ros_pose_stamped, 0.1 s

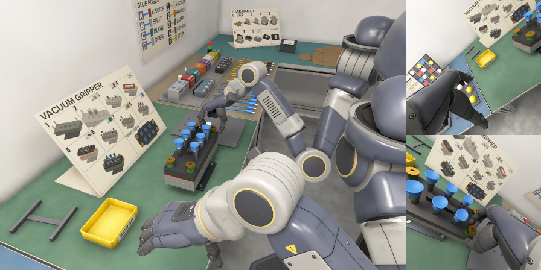R 464 -110 930, -1 1 -100, 100 -3 -1, 36, tips 15 21 125, 24 73 126, 7 72 126, -10 41 65, -22 39 59. L 334 357 1000, 0 0 -100, -100 0 0, 96, tips 15 12 123, 21 -106 124, 4 -106 125, -13 -107 122, -28 -104 102. Base. Camera 210 572 1411, 32 -75 -57, -92 -40 0
right_pose: {position: {x: 0.4644, y: -0.1099, z: 0.9302}, orientation: {x: -0.716, y: -0.698, z: 0.001, w: 0.005}}
right_gripper: {position: 0.0363}
right_thumb: {thumb_x: 0.0150, thumb_y: 0.0212, thumb_z: 0.1247}
right_index: {index_x: 0.0239, index_y: 0.0726, index_z: 0.1255}
right_middle: {middle_x: 0.0066, middle_y: 0.0725, middle_z: 0.1255}
right_ring: {ring_x: -0.0096, ring_y: 0.0407, ring_z: 0.0646}
right_little: {little_x: -0.0215, little_y: 0.0389, little_z: 0.0591}
left_pose: {position: {x: 0.3345, y: 0.3569, z: 0.9995}, orientation: {x: 0.707, y: -0.707, z: 0.000, w: 0.002}}
left_gripper: {position: 0.0960}
left_thumb: {thumb_x: 0.0150, thumb_y: 0.0120, thumb_z: 0.1231}
left_index: {index_x: 0.0211, index_y: -0.1056, index_z: 0.1242}
left_middle: {middle_x: 0.0040, middle_y: -0.1062, middle_z: 0.1253}
left_ring: {ring_x: -0.0126, ring_y: -0.1069, ring_z: 0.1215}
left_little: {little_x: -0.0282, little_y: -0.1044, little_z: 0.1022}
base: {forward: 0.0000, left: 0.0000, turn_left: 0.000}

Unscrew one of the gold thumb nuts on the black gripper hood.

right_pose: {position: {x: 0.4650, y: -0.1100, z: 0.9309}, orientation: {x: -0.852, y: -0.523, z: 0.002, w: 0.001}}
right_gripper: {position: 0.0364}
right_thumb: {thumb_x: 0.0148, thumb_y: 0.0213, thumb_z: 0.1247}
right_index: {index_x: 0.0239, index_y: 0.0732, index_z: 0.1253}
right_middle: {middle_x: 0.0066, middle_y: 0.0727, middle_z: 0.1256}
right_ring: {ring_x: -0.0096, ring_y: 0.0407, ring_z: 0.0666}
right_little: {little_x: -0.0213, little_y: 0.0391, little_z: 0.0594}
left_pose: {position: {x: 0.3348, y: 0.3568, z: 0.9995}, orientation: {x: 0.707, y: -0.707, z: 0.000, w: 0.002}}
base: {forward: -0.0001, left: -0.0001, turn_left: 0.000}
